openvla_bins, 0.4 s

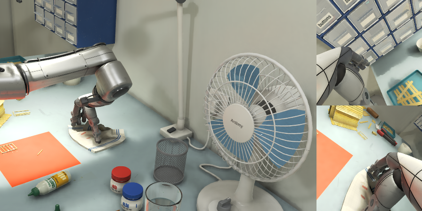R -217 74 1143, -11 88 46, -63 -42 65, 99, tips 9 -7 134, 25 109 136, 6 108 135, -12 109 131. L -603 -411 1488, -10 89 44, -79 20 -58, 104, tips 9 10 133, 25 -112 135, 7 -113 135, -11 -113 131. Camera 618, 9 -89 -44

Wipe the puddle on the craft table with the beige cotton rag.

120 130 135 127 123 126 243 128 128 128 128 128 128 128 128 128 128 128 128 128 128 128 128 128 128 255 128 128 128 128 128 128 128 128 128 128 128 128
